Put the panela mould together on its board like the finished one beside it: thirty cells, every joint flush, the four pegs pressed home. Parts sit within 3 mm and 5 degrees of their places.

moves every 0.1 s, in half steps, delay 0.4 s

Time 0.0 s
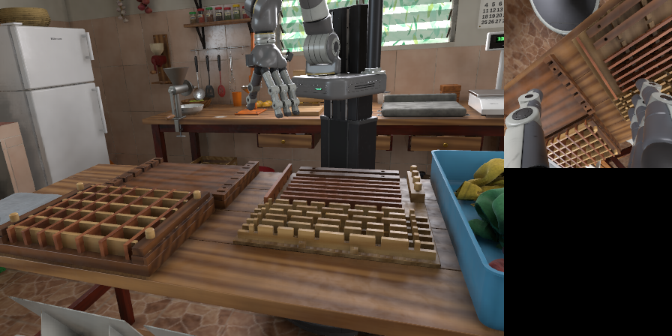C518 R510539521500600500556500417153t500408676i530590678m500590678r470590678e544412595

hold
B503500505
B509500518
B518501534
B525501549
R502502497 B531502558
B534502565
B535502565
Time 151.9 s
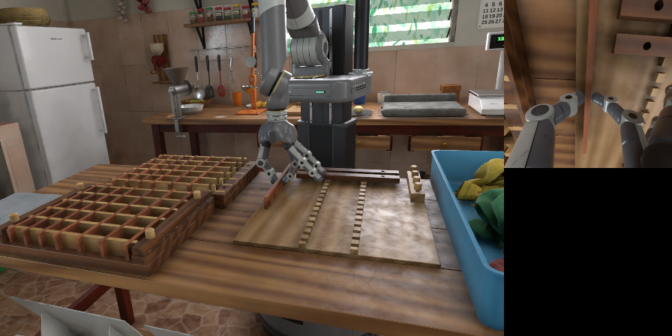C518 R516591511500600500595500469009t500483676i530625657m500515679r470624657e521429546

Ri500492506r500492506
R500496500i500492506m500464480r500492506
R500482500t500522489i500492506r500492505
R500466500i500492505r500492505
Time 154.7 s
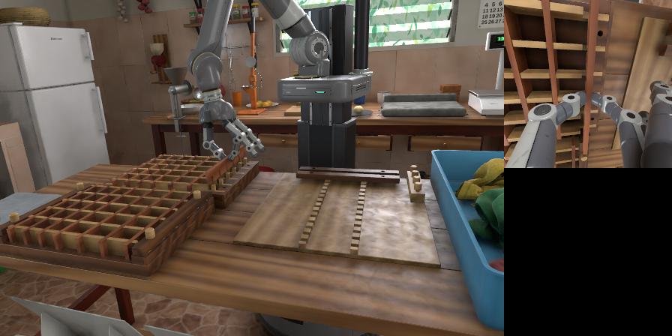C518 R476576525516599495594484469004t500487675i530611668m500513678r470608669e498426575

hold
hold
R499504502499500497500
R497510501497500493500
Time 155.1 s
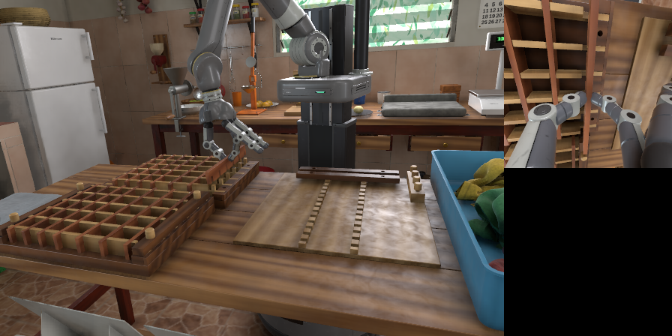C518 R476576525516599495594484469004t500487675i530623659m500513678r470623658e498426575

R496512499497500493500
R497512501497500493500
R501508503498500496500
R501502506
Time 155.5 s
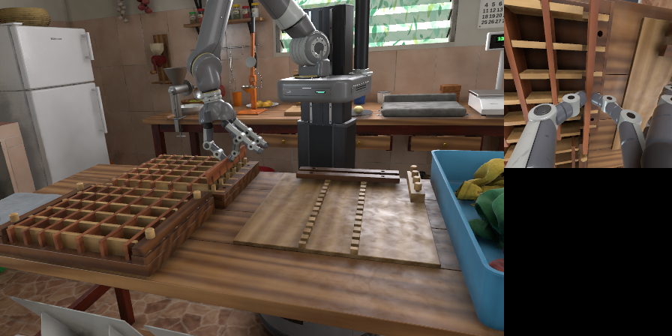C518 R476577525517598495593482469004t500487675i530623659m500513678r470622660e497427575

R503502507
R503502507
R502506501
R499510497
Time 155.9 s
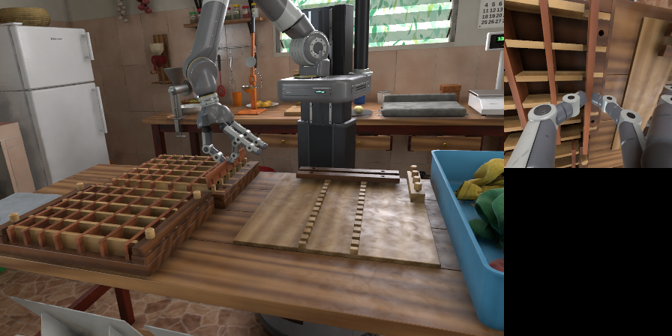C518 R476578526521598493593478469004t500487675i530623659m500513678r470622660e493429577

R499518497
R498522499
R496514502
R493504503
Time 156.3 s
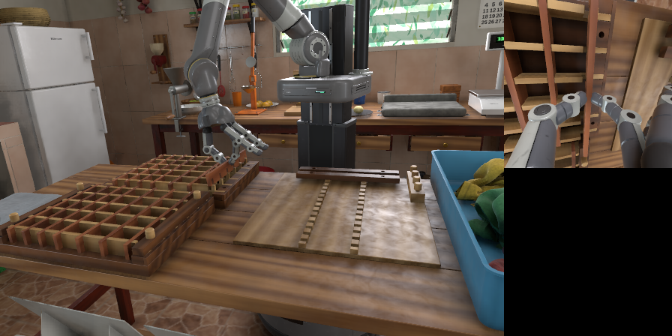C518 R476580526521598493593478469004t500487675i530623659m500513678r470622660e493430577

R491504503
R492504502
R500506500503500509500
R506512499506500519500
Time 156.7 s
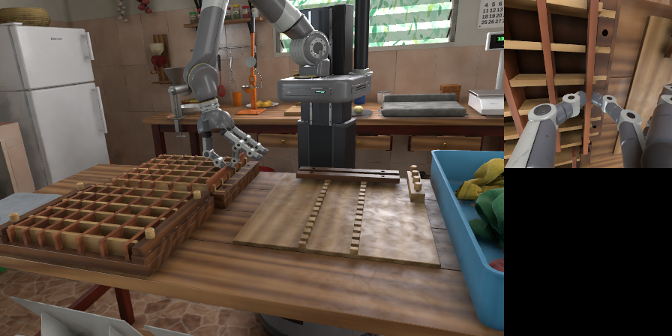C518 R475583526521598493593478469003t500487675i530623659m500513678r470622660e491432576

R507516497506500519500
R507516497504500515500
R504510498
hold
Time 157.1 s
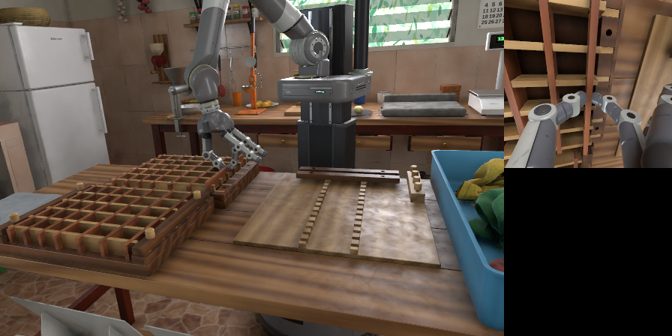C518 R475584526517598494593482469003t500487675i530623659m500513678r470622660e491432574

R501502498502500501500
hold
hold
Rt500517492i500504497m500472486r500504497
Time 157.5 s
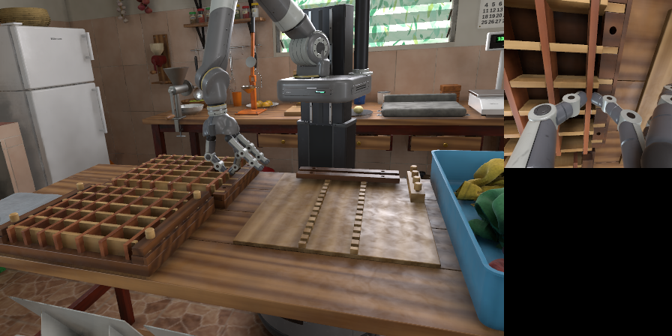C518 R475587526508600497594492468003t500487675i530623659m500513678r470622660e496431567

Rt500506498i500501499m500490497r500501499
Rt500499500i500499501m500501500r500499500
Rt500498500m500502500r500499501
Rt500497500m500503500
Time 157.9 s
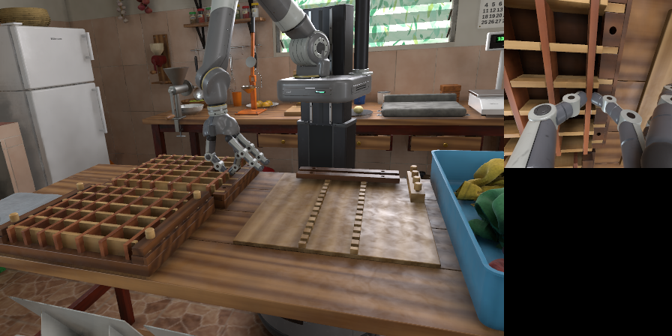C518 R475587526507600497595492468003t500487675i530623659m500513678r470622660e497431566

Rt500497500m500503500
Rr500499501
hold
Rm500501500
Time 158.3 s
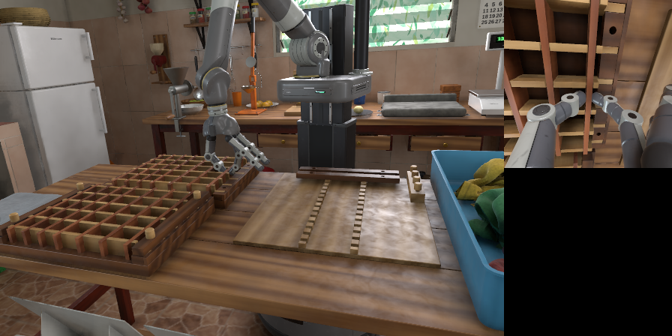C518 R476587526507600497595492468008t500484676i530623658m500516678r470623659e497431566

Rm500501500
R500498500
R502486501
R502472501t500499500i500501499r500501499
R500458500501500503500t500498500r500502498
R500452500503500507500i500502498
R502458501503500509500
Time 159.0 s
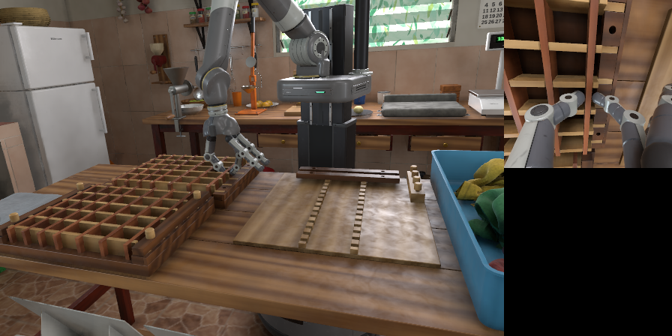C518 R476587526507600497595492468013t500482676i530623659m500518678r470622660e497431566

R503466499503500509500r500504497
R501480498503500507500i500503497r500504496
Rr500503497
hold
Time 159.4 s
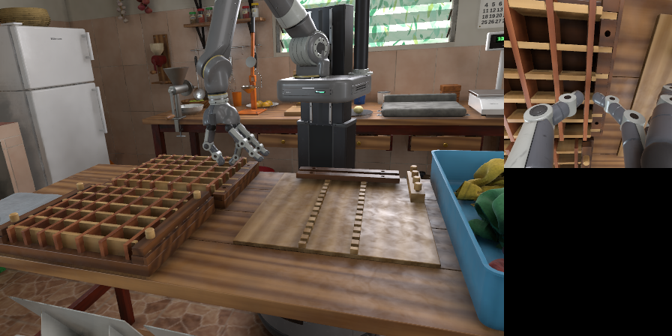C518 R476578526504600498595496468015t500480676i530622659m500518678r470621660e503425569

hold
Rt500499500
Rt500489504i500499500m500510503r500495504
Rt500470508i500492507m500532507r500485512
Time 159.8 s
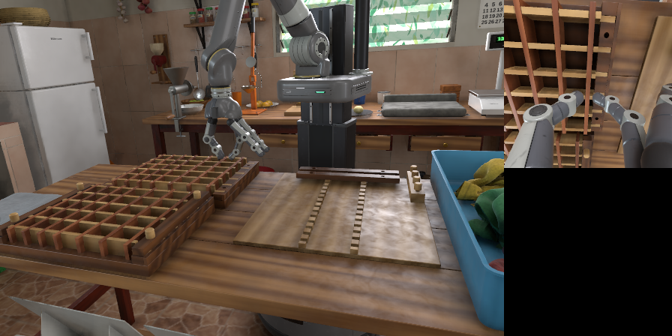C518 R476574526500600499595500468015t500480676i530622659m500518678r470625657e508422569

Rt500443504i500482513m500548506r500474518
Rt500439497i500475514m500556498r500472517
Rt500455493i500479511m500538494r500479511
Ri500486506m500525493
Rt500489496i500495502m500512496
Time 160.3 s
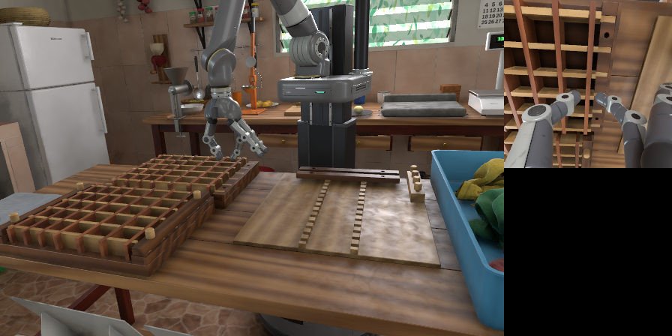C518 R476574526500600500595500468037t500470680i530617663m500530682r470620661e508422569

Rr500499500
R503500499t500501499i500495500m500498499r500495500
R516500494500508500500t500510499i500487500m500489500r500488500
R535498488500520500500m500489500r500489500
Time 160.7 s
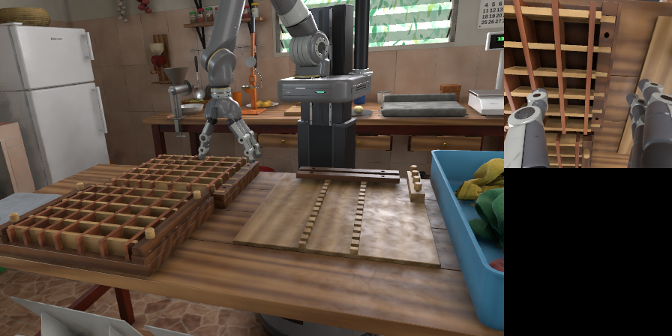C518 R476574526500600500595500468149t500413678i530593677m500584680r470592678e508422569

R562496480500534500500t500509499i500490499m500490499r500490499
R582496472500544500500t500508499i500489499m500490499r500490499
R595498471501548498500t500507500i500489500m500490500r500489500
R600496471501550498500t500507500i500488500m500488500r500488500
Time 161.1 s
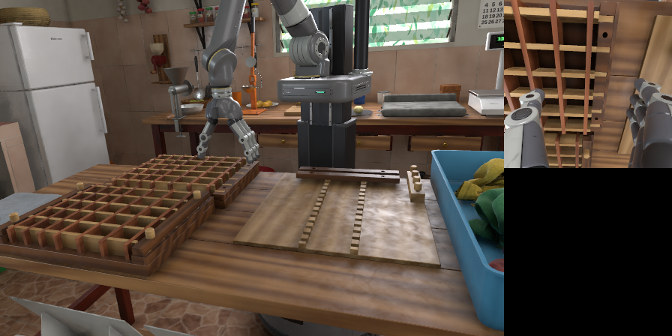C518 R477574525500600500594500466149t500413677i530584679m500584679r470584679e509422568

R601496477500552500500t500507500i500487500m500488500r500488500e574488473
R603498484500552500500t500508500i500488500m500489500r500488500
R605500492500550500500t500508499i500488500m500488500r500488500
R603500498500550500500t500509499i500488500m500488500r500488500
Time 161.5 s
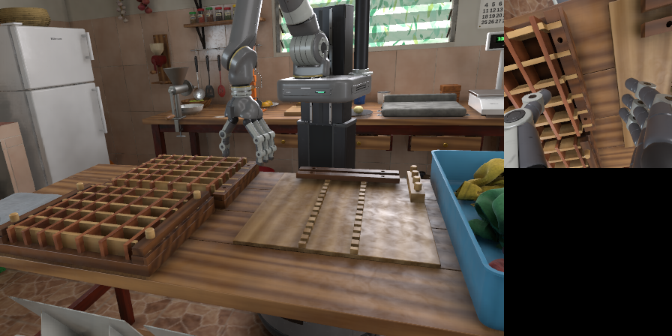C518 R494573520500600500579500439124t500424676i530570678m500570678r470570678e520419563

R603500505499548497500t500510500i500488500m500488500r500488500
R605502514499546497500t500511500i500488500m500488500r500488500
R603504520500544500500t500511500i500488500m500488500r500488500
R601502526500542500500t500511500i500488500m500488500r500488500
